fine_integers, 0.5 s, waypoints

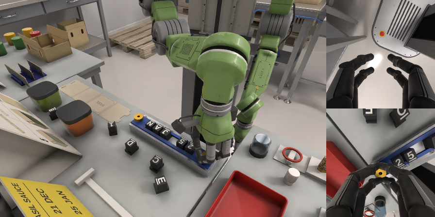R 466 123 899, 0 0 -100, -73 -69 0, 0, tips 19 -6 146, 18 2 145, -18 7 146, -18 -1 143. L 127 195 577, 0 0 -100, -93 -36 0, 30, tips 18 23 147, 18 -23 146, -18 -23 146, -18 23 146. Base. Camera 802 169 1317, -70 -34 -64, -41 91 -3
46561,12260,89907,-28850,12407,40,0,1932,-559,14585,1842,218,14475,-1842,673,14578,-1842,-116,14350,12679,19470,57703,25941,-17701,16,3036,1846,2312,14655,1842,-2325,14644,-1842,-2324,14644,-1842,2329,14646,0,0,0

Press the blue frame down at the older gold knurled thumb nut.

46560,12238,89869,-26922,16258,-33,38,1872,692,13887,1842,-1270,13591,-1842,-1275,13581,-1842,1093,13693,12686,19412,57718,25944,-17703,12,3014,1845,2343,14686,1842,-2311,14711,-1842,-2311,14711,-1842,2312,14711,67,12,8
